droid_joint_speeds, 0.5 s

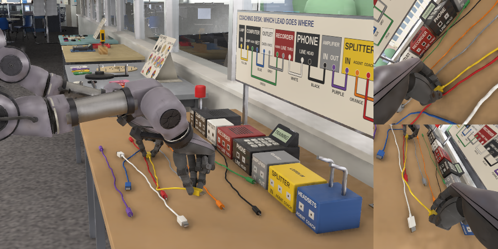R joints 13 -1 83 17 -63 -45, 547 -222 885, 9 -13 -99, 78 62 -1, 10, tips 15 35 124, 22 60 125, 5 59 126, -12 43 56, -28 40 51. L joints 26 -4 46 -11 -33 -6, 612 243 817, 4 17 -98, -99 17 -1, 10, tips 14 -34 124, 21 -58 126, 5 -59 125, -11 -40 61, -27 -38 55. Torso joints 603. Base. Camera 127 -1104 1291, 40 88 -26, 91 -42 0

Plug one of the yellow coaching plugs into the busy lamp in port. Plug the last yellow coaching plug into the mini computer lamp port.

[0.00, -0.01, 0.02, -0.01, -0.02, 0.00, 1.00, 0.000, 0.000, 0.000, 0.000, 0.000, 0.000, 0.000, 0.000, 0.000, 0.000, 0.000, 0.000, 0.000, 0.000, 0.000, -0.05, -0.01, 0.21, 0.03, -0.17, -0.05, 1.00, 0.000, 0.000, 0.000, 0.000, 0.000, 0.000, 0.000, 0.000, 0.000, 0.000, -0.002, -0.005, 0.000, -0.002, -0.006, 0.000, 0.000, 0.000, 0.000]
